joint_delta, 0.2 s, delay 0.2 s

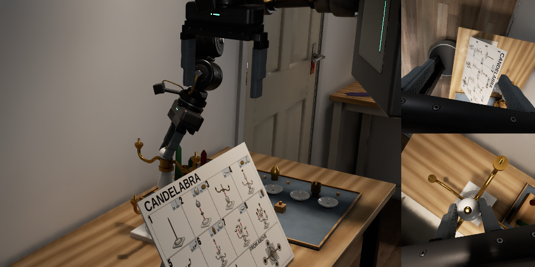R joints 86 30 -111 107 -53 -31 -38, 558 -167 1027, 41 13 -90, 31 -95 0, 36. L joints 138 42 -121 126 -73 30 -130, 420 294 1307, 0 0 -100, 87 -50 -1, 110. Torso joints 930. Camera 399 1167 1507, 5 -95 -31, -100 -7 3

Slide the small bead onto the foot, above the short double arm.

R499500500501500498501518 L500501500501500500500500
